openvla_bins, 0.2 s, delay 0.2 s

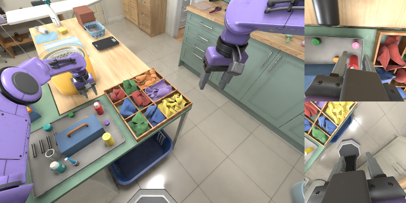R 198 -57 456, 0 62 79, 100 0 0, 56. L -351 -43 786, 0 62 79, 89 -36 28, 42. Base. Head 0 52. Camera 706, 0 -62 -79

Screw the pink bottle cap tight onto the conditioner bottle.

128 128 128 128 128 128 153 128 129 128 128 128 128 115 128 128 128 128 128
